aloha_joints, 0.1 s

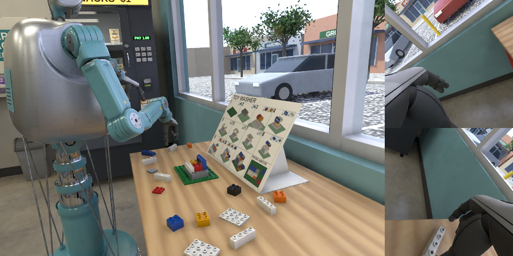R joints 11 24 -29 110 15 -65 15, 435 -152 48, 0 0 -100, 93 35 0, 53, tips 15 0 125, 15 94 125, 6 44 74. L joints 18 -6 -27 137 -18 -115 15, 396 104 243, 0 0 -100, -100 0 0, 96, tips 15 12 123, 21 -106 124, 4 -106 125. Torso joints 319. Base. Camera -250 -1079 385, 65 72 -24, 73 -68 -7
[0.318, -0.112, -0.474, 2.390, -0.322, -2.010, 0.255, 1.00, 0.015, 0.012, 0.123, 0.021, -0.106, 0.124, 0.004, -0.106, 0.125, 0.189, 0.418, -0.503, 1.915, 0.256, -1.130, 0.254, 0.56, 0.015, 0.000, 0.125, 0.015, 0.094, 0.125, 0.006, 0.044, 0.074, 0.319, 0.000, 0.000, 0.000]

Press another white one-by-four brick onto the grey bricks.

[0.317, -0.112, -0.474, 2.390, -0.322, -2.010, 0.255, 1.00, 0.015, 0.012, 0.123, 0.021, -0.106, 0.124, 0.004, -0.106, 0.125, 0.186, 0.413, -0.504, 1.913, 0.243, -1.125, 0.259, 0.56, 0.015, 0.000, 0.125, 0.015, 0.093, 0.125, 0.006, 0.043, 0.074, 0.319, 0.000, 0.000, 0.000]
